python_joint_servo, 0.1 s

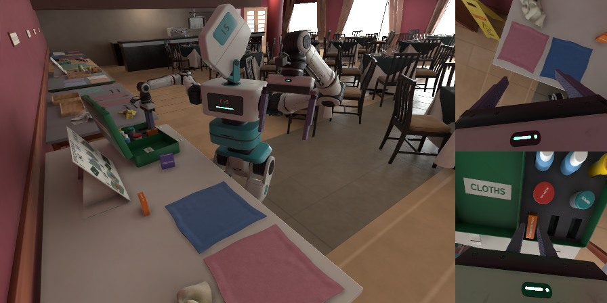R joints 81 135 -81 120 97 -88 6, 132 -570 898, 1 0 -100, -36 -93 -1, 33. L joints 129 57 -87 78 -83 112 -157, 486 400 1188, 31 0 -95, 0 -100 0, 128. Torso joints 301. Base. Camera 1168 597 1500, -76 -44 -48, -48 87 -3
right.servo_j([1.408, 2.364, -1.418, 2.090, 1.695, -1.540, 0.106])
right.gripper.move(0.033)
left.servo_j([2.252, 0.993, -1.522, 1.366, -1.441, 1.963, -2.738])
left.gripper.move(0.128)
torso.move(0.301)
base.move(0.000, 0.000, 0.000)

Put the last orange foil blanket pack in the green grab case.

right.servo_j([1.402, 2.324, -1.298, 2.108, 1.751, -1.633, 0.153])
left.servo_j([2.250, 0.994, -1.523, 1.368, -1.441, 1.961, -2.737])
torso.move(0.302)
